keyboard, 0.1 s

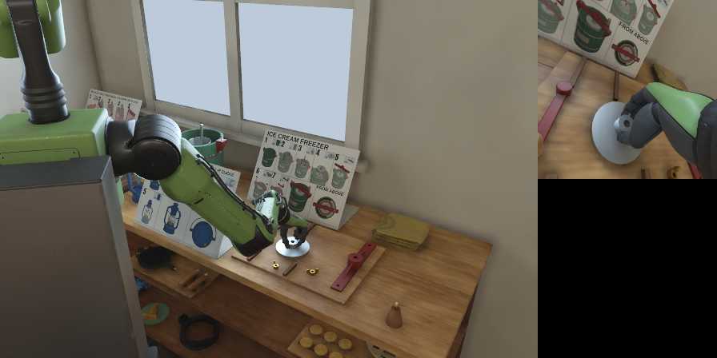R 65 876 1238, 0 100 0, 83 0 56, 25, tips 15 26 124, 24 66 125, 5 64 125, -10 42 57. Base. Camera 918, -1 46 89, 100 2 0

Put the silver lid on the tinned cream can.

> r4 e1 x15
